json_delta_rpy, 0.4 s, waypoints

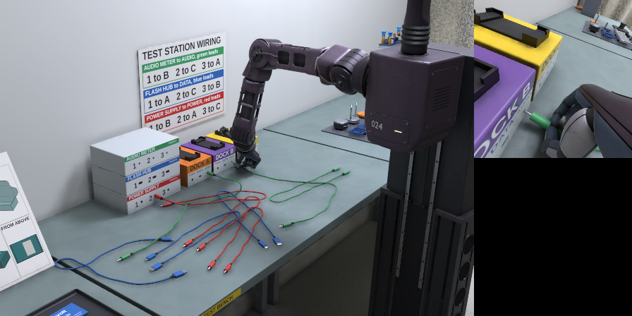R 59 -621 856, 15 -36 -92, -98 -15 -11, 0, tips 14 30 90, 16 44 92, 6 38 53, -9 36 48, -19 35 43. Base. Camera 1276 821 1642, -59 -71 -37, -77 64 1

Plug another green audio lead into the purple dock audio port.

{"arm": {"position": {"x": 0.9, "y": -2.1, "z": 3.6}, "rotation": {"roll": -0.1, "pitch": 0.0, "yaw": 0.0}, "thumb": {"thumb_x": 2.6, "thumb_y": 14.9, "thumb_z": -8.8}, "index": {"index_x": 3.8, "index_y": -14.8, "index_z": -10.7}, "middle": {"middle_x": 0.0, "middle_y": 0.4, "middle_z": -0.5}, "ring": {"ring_x": 0.0, "ring_y": 1.0, "ring_z": -0.9}, "little": {"little_x": 0.1, "little_y": 0.0, "little_z": -0.6}}, "base": {"forward": -0.1, "left": 0.0, "turn_left": 0.0}}
